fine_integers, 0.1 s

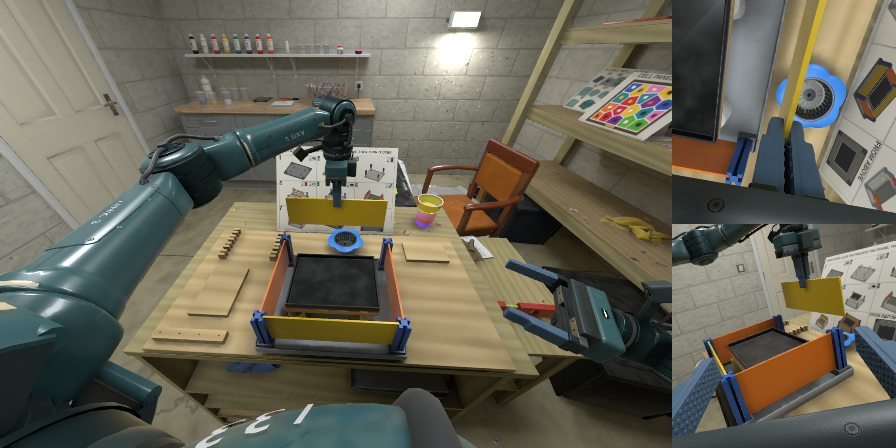R 436 -195 202, 24 97 7, 97 -24 0, 110. L 584 179 217, 0 0 -100, 97 26 0, 3. Base. Head 18 38. Camera 111 27 531, 75 25 -62, 31 -95 0
43600,-19480,20200,-13257,-10362,-14282,11000,58447,17927,21729,-19087,-24946,38,312,0,0,0,3171,6638

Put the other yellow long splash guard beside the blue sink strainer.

43587,-19510,20220,-13257,-10362,-14282,11000,57300,17572,21629,-19175,-25059,194,12,-12,19,1,3165,6637
